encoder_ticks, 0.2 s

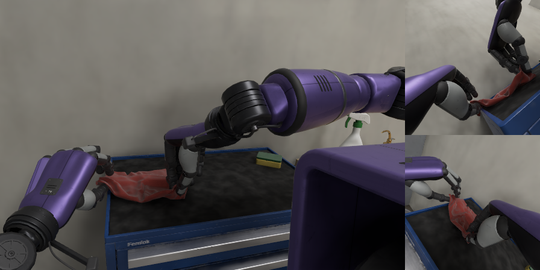R joints 105 -18 -93 79 -126 78 -96, 670 393 48, 16 6 -99, 92 34 17, 0, tips 26 73 218, 37 93 221, 7 89 221, -22 88 213, -48 91 191. L joints -4 35 31 115 99 -35 -49, 736 598 54, 81 -31 -49, -45 18 -87, 24, tips 26 -56 218, 36 -105 220, 7 -108 219, -22 -106 213, -49 -111 191. Torso joints 390. Camera 12 541 431, 90 -29 -32, -29 -96 5
3245,1839,991,2952,610,2931,958,0,26,73,218,37,93,221,7,89,221,-22,88,213,-48,91,191,2007,2448,2399,3360,3179,1645,1490,24,26,-56,218,36,-105,220,7,-108,219,-22,-106,213,-49,-111,191,390

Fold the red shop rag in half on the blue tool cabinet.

3245,1839,991,2952,610,2931,959,0,29,99,209,35,76,215,8,81,216,-22,88,213,-48,92,191,2011,2433,2403,3354,3202,1634,1463,16,26,-60,218,36,-99,220,7,-103,219,-22,-100,213,-48,-106,191,390
